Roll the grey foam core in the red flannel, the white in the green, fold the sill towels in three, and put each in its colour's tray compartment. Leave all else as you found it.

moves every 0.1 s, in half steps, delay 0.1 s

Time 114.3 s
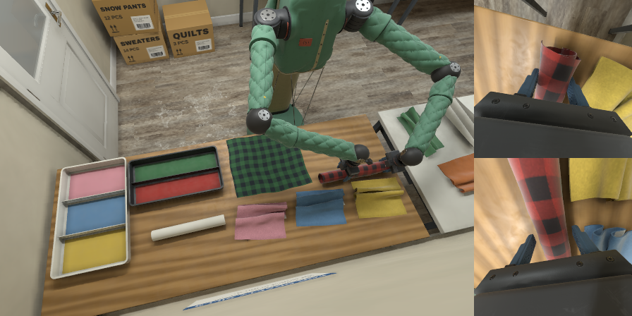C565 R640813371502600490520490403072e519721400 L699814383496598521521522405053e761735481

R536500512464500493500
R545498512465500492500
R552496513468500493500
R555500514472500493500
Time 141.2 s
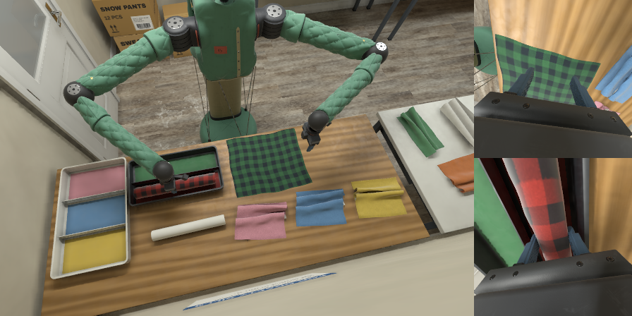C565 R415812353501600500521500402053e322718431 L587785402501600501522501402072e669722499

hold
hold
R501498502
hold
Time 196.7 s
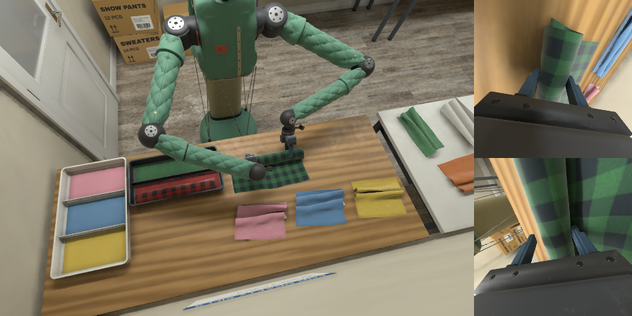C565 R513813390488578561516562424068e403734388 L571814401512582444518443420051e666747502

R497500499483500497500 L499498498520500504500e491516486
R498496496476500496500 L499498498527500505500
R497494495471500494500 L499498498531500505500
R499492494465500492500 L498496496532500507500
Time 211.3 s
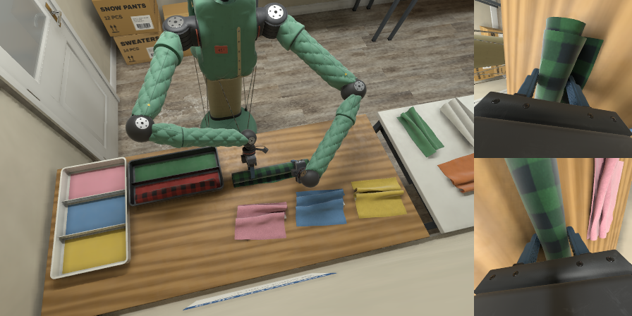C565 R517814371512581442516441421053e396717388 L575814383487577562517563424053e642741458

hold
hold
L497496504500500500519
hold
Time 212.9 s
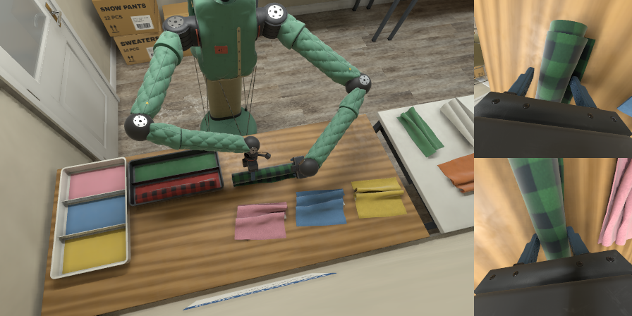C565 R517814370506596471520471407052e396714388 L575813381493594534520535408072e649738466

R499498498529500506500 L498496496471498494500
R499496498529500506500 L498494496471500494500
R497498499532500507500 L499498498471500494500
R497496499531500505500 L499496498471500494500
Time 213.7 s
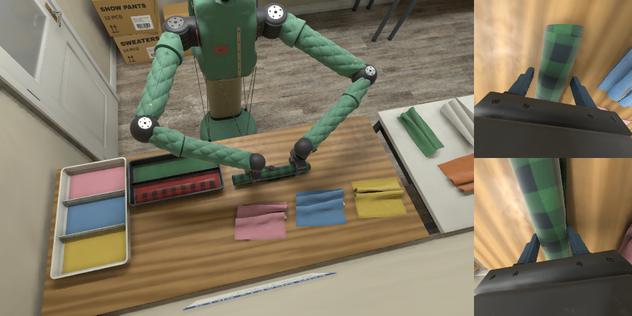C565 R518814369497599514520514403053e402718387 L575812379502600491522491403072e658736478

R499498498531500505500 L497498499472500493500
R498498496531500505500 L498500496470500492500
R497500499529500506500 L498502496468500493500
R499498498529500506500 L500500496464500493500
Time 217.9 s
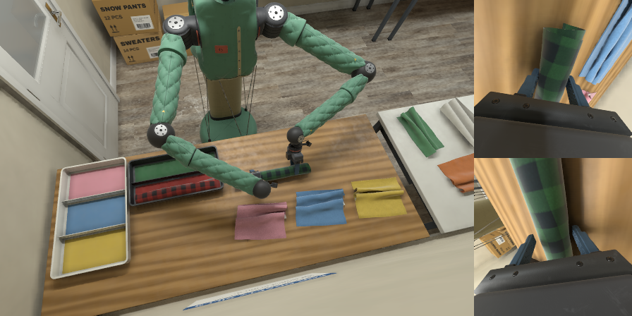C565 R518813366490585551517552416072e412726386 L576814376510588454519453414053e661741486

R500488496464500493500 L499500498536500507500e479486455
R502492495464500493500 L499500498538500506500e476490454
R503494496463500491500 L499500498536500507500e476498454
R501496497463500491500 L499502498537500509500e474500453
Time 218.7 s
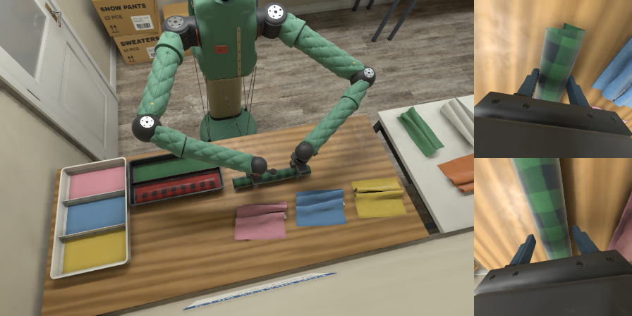C565 R520812364499600503521503402072e403713386 L576814375500600502522502402054e653737471

R515496504470500492500 L499500498529500506500
R518496505466500494500 L498500501522500505500
R520494506469500495500 L499500503521500503500
R520494506475500494500 L501500502529500504500
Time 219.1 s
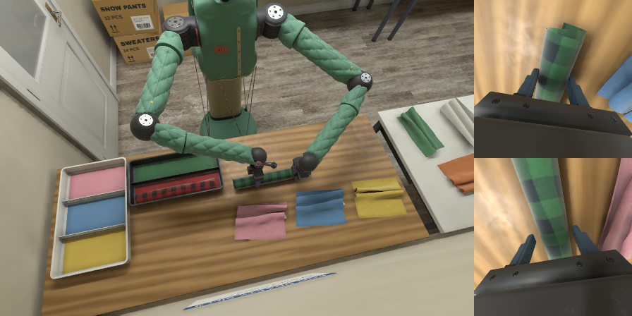C565 R523812364503599483520483404072e404711386 L576814374496598520521520404054e650738467

R520498504480500494500 L499498498534500506500
R520500504483500497500 L498498496535500508500e454512449
R536498505483500497500 L497498499527500505500
R555498510480500496500 L500498500514500502500
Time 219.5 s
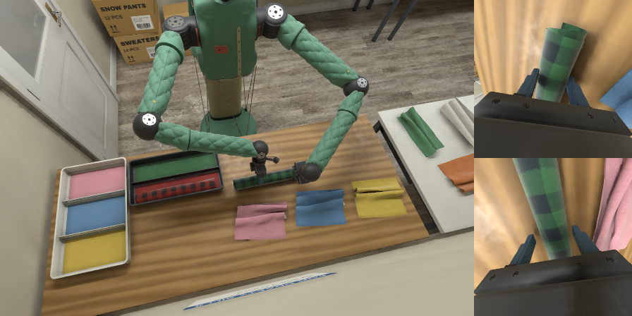C565 R527812364507595468519468407072e407710386 L576814373491591540520541411054e644740460

R564500514478500495500 L500498504509500500500
R559498512478500495500 L501496502510500502500
R545500508483500497500e556514498 L498496501517500503500
R529504502490500498500e539512499 L497496499522500505500
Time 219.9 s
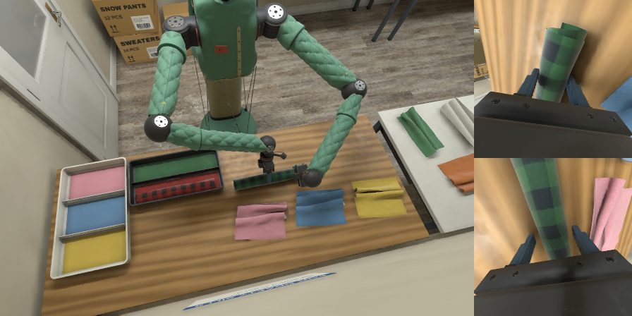C565 R541813366510588454518453414072e421712385 L577814373489586550519551416054e640741456

R516506497495500498500e529512500 L496496500522502505500
R510506493e520516500 L497496499517502503500e466496465
R505508497 L496498502512500501500e473496471
hold
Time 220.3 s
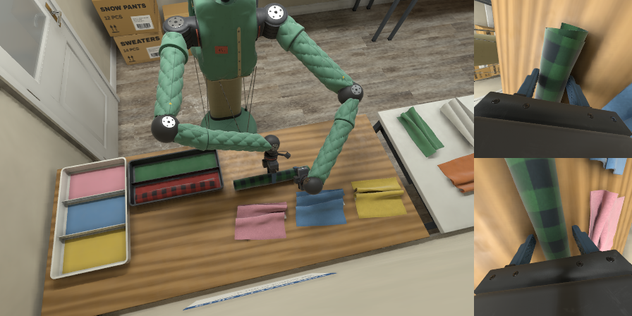C565 R544815366510586451518450415072e424713385 L577814373487578561517562424053e637741452

L499496503500500500500
hold
hold
hold
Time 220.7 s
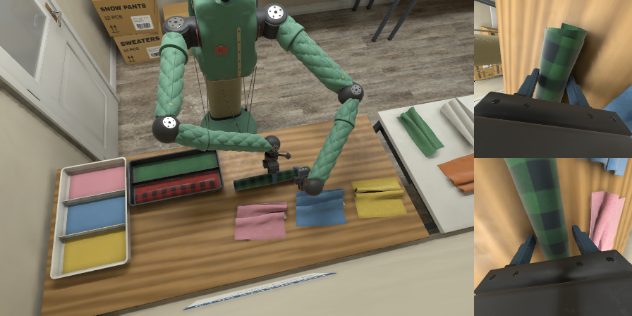C565 R545815365510586451518450415072e424714385 L577814372487577562517564425053e636740451

R498496501500500500495
hold
R499496503500500500495
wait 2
R496498502
hold
R498498501500500500495
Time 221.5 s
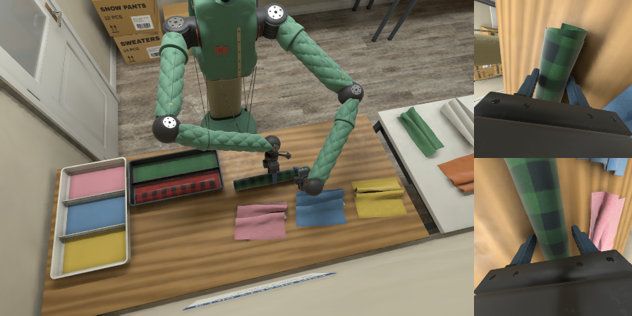C565 R545815365510587451518450415067e424714385 L577814372487577562517564425053e636740451

R498496501
R498496501500500500495
hold
R499498503500500500495
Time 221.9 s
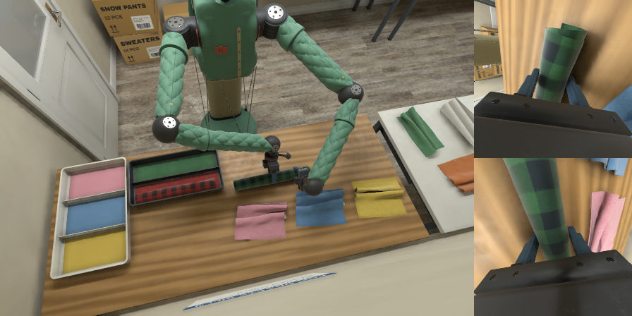C565 R545815365510587451518450415058e424714385 L577814372487577562517564425053e636740451

hold
R498496501499500498495
hold
R496496502500500500495
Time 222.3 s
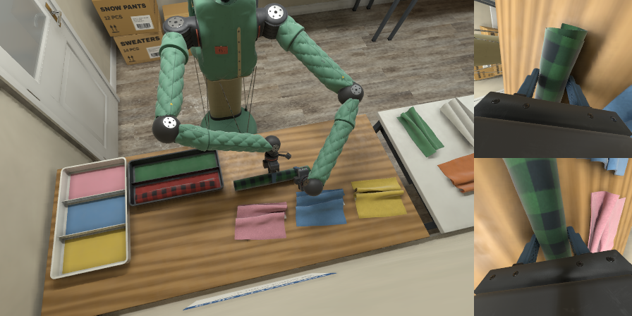C565 R545815365511586451518450415054e424714385 L577814372487577562517564425053e636740451

hold
R499498503500500500504
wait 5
R498496501
hold
hold
R499496503 L498498501500500500519
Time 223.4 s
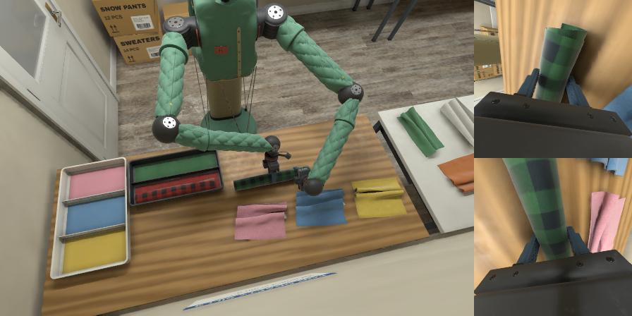C565 R545815365510587451518450415054e424714385 L577814372487577562517564425053e636740451

hold
hold
hold
L499504498
L499496494e484496485
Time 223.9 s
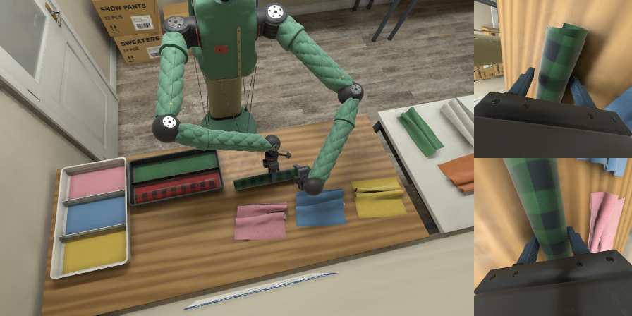C565 R545814366510586451518450415054e424714385 L577813373487577563517564425070e636740451

L500486487497500499500e484476479
L508468474492500497500e487462477
L515448466486500498500e492462484
L525434460478500495500
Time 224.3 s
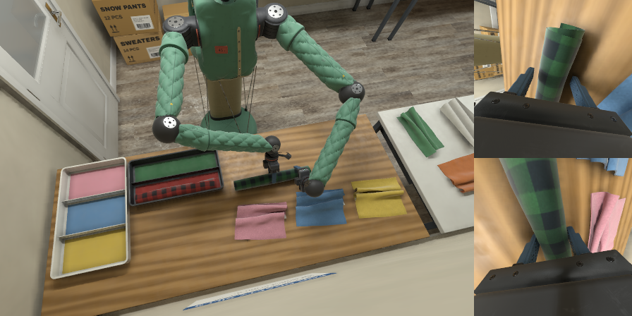C565 R545815365510587451518450415054e424714385 L578810369488579560517562423072e636733449

L535432457471500494500
L536440454466500494500
L528450456465500492500
L517458461465500492500
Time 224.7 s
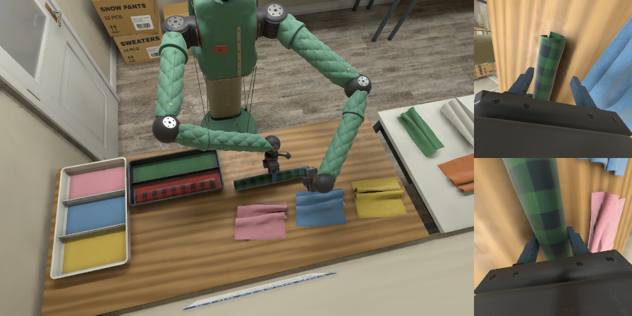C565 R545815366510587451518450415054e424713385 L584798361490588546519547414072e640726452

L511464466465500492500
L505470473468500493500
L502472477471500494500
L502478481475500494500
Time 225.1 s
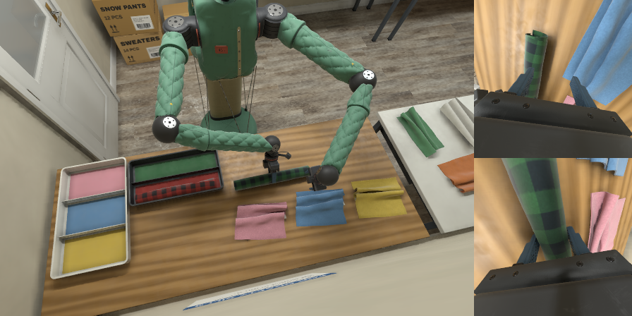C565 R545815365510587451518450415054e424713385 L587791353495597523521524405072e644722456

L499484487480500496500
L498490492
L498492496496500500500
hold
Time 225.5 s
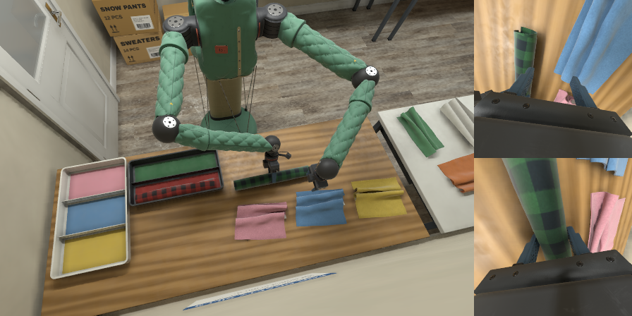C565 R545815365510587451518450415054e424713385 L588788350498600510521510403072e646720458

hold
R497494504
R495484504504500500500
R493472508510500502500
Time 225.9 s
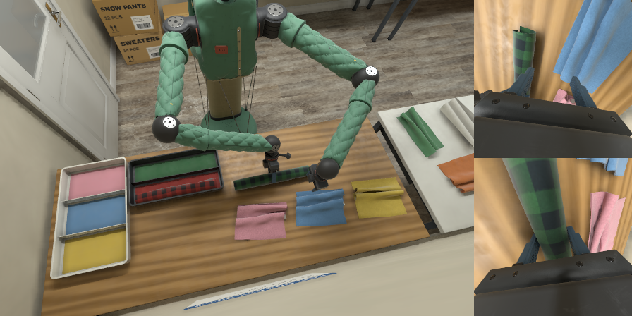C565 R545815366510587451518450415054e424713385 L588788350498600509521509403072e646720458

R482456513518500505500
R470444516525500506500
R458432519531500505500
R448428522536500505500
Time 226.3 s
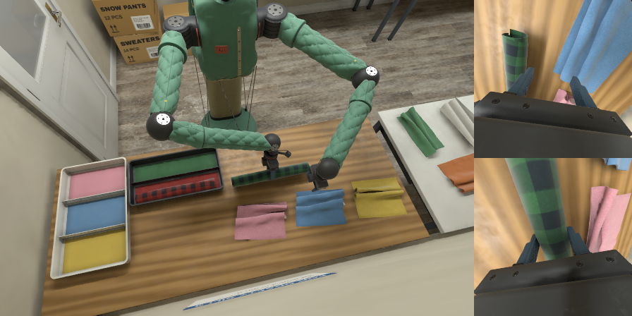C565 R541806368507593464519463409054e420709385 L588788350498600509521509403072e646720458

R436432523534500506500
R423440525532500507500
R414454525525500506500 L499498503
R413468521518500505500e431492512
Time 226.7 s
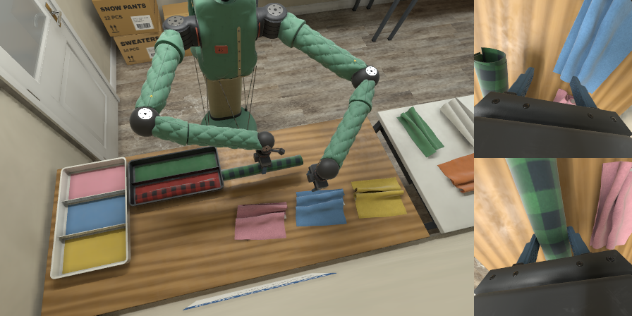C565 R525792373503599487521487403054e402702387 L588788350498600509521509403072e646720458

R409482518512500503500e425496515
R406488515e423502518
R406490515504500500500e422504521
R406494515e421506524
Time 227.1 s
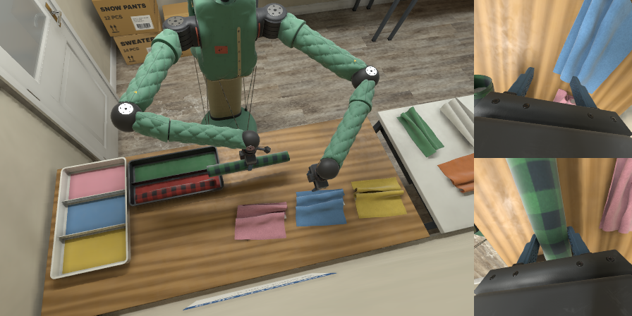C565 R509790376502600492521492403053e389700390 L588788350498600509521509403072e647720459

R406494515503500501500e424504527
R403496514504500503500e423506529
R403498514e420508533
R407496513503500501500e424506536
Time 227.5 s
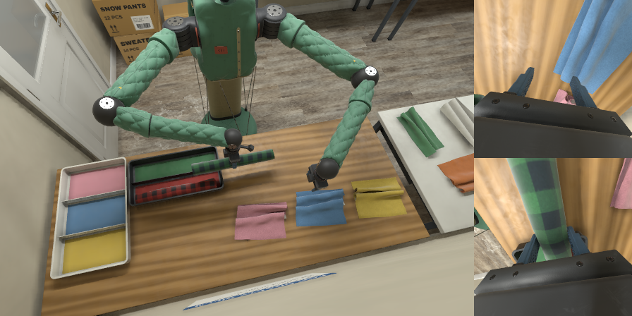C565 R490789379501600494521494402053e371699396 L588788350498600509521510403072e647721459

R407500514504500500500e423508538
R407498514e425510542 Le487514486
R403496514503502501500e424506546
R402502517e426512550
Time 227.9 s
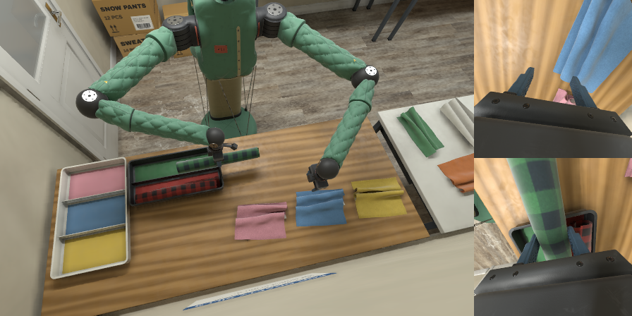C565 R469789381501600497521496402053e349700408 L588789350498600509521510403072e646721459

R401498515503500501500e426510554
R407494514e432508554
R408494512503500501500e437506554
R409494509503500501500
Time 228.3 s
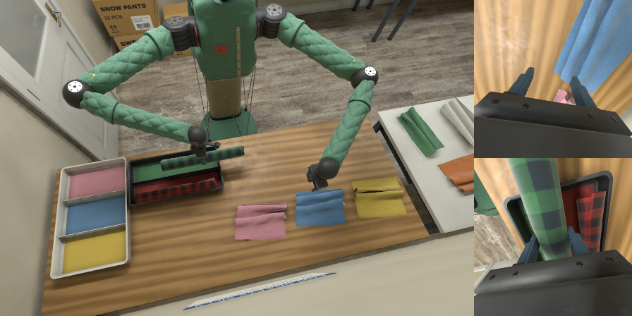C565 R451789384501600498521498402053e335701418 L588788350498600509521509403072e646721459

R409498507503500501500
R407500504
R408502501501500502500
R405504500
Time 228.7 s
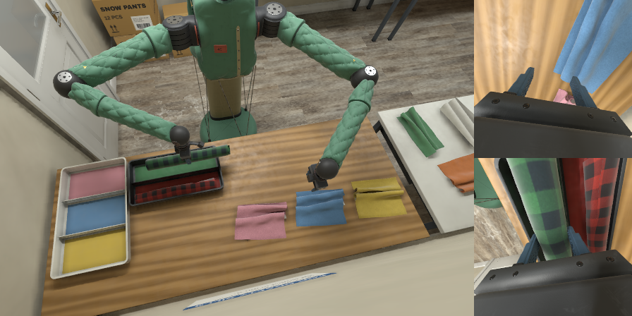C565 R432789385501600499521499402053e321702432 L588788350498600509521510403072e646721459

R406506497
R408510497
R424522498e475510540
R443534500
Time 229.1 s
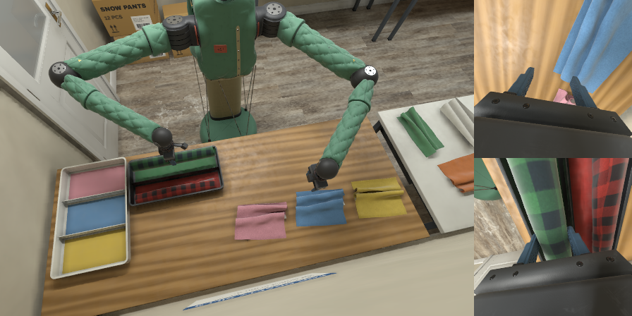C565 R413792384501600499521499402053e309706447 L587788350498600509521509403072e646721458

R474534501
R493530503
R504516503
hold
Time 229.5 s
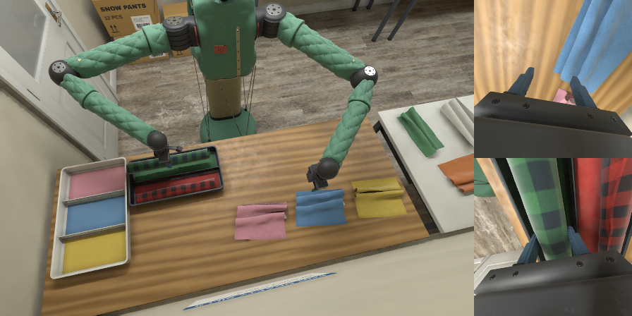C565 R408799384500600500521500402053e306708452 L588788350498600509521509403072e646721458

R501496502
hold
hold
hold
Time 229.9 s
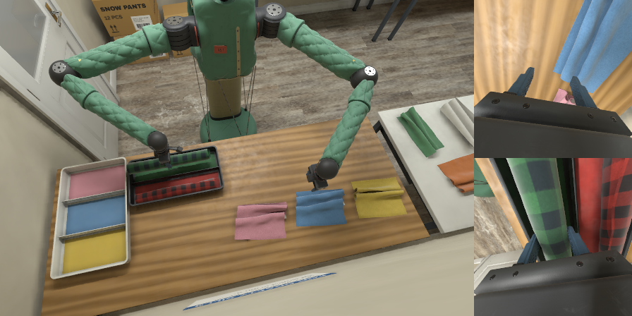C565 R408799384500600499521499402053e306708452 L587788350498600509521509403072e646721458

R504496503
R505496502
hold
hold
hold
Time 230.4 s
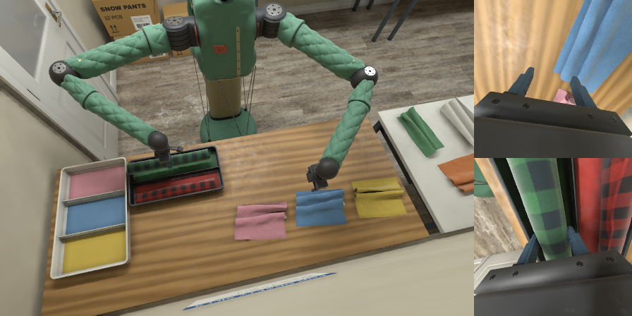C565 R408799384500600499521499402053e307708451 L587788350498600509521510403072e646721458

R507502506
R512510507
R517524508
R519534507
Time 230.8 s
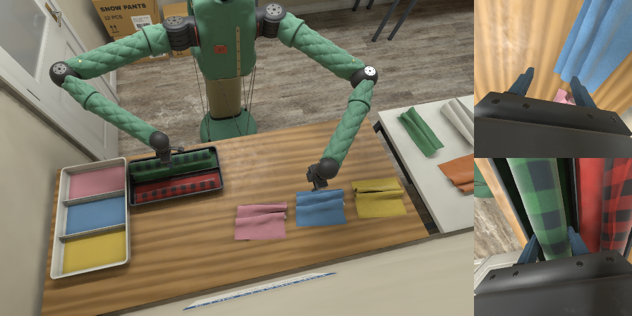C565 R410802384500600499521499402053e308709450 L588788350498600509521509403072e646721458

R514540507
R507540506
R502532504e515504475
R501522502
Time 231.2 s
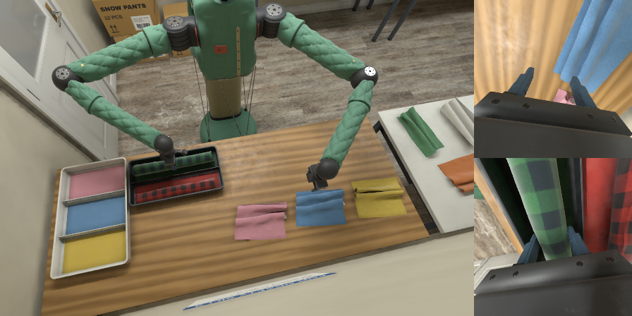C565 R412810385500600500521500402053e309711447 L587788350498600509521510403072e646721458

hold
R502502504
hold
L501496502
hold
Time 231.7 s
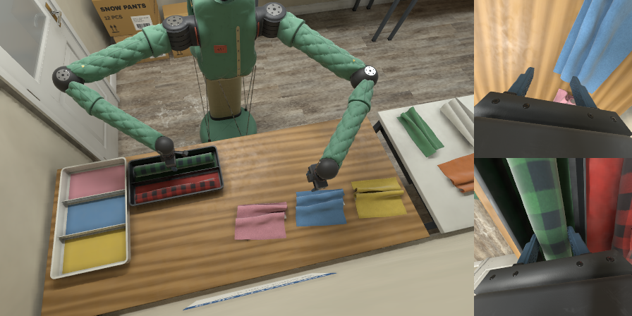C565 R412813385500600499521499402053e310711446 L587788350498600509521509403072e646721458

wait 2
R501498502
R501500502
R502504504
R504504503
R504506503
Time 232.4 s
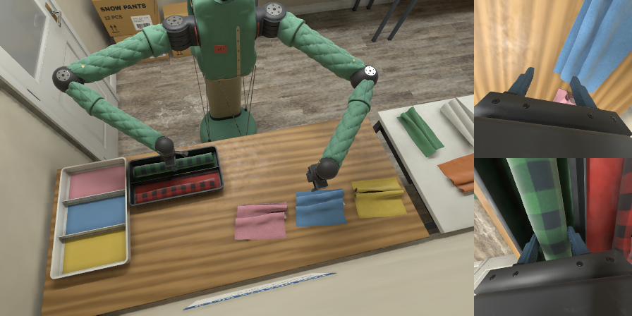C565 R412813385500600499521499402053e310711446 L587788350498600509521509403072e646721458

R501504502
R501506502
R501496502
hold
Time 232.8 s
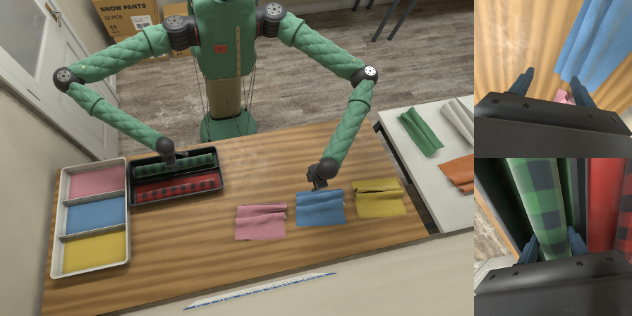C565 R412814385500600499521499402053e311711445 L587788350498600509521509403072e646721458

hold
R502498504
hold
hold
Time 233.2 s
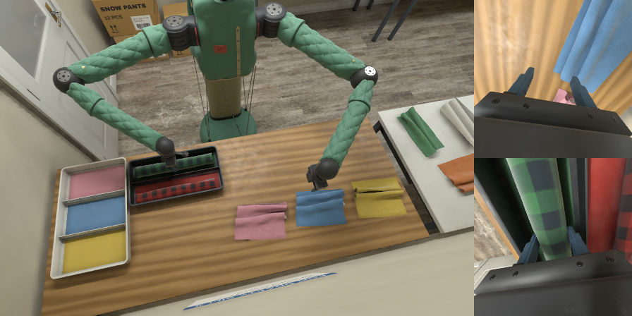C565 R412814385500600499521499402053e311711445 L587788350498600509521510403072e646721458

R501496502500500500515
hold
hold
hold
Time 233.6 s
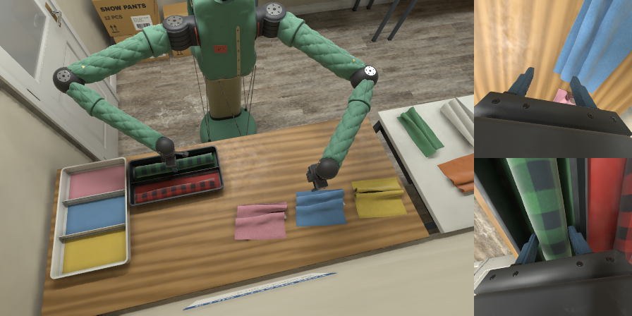C565 R412814385500600499521499402068e311711445 L587788350498600509521509403072e646721458

hold
hold
hold
R502490504
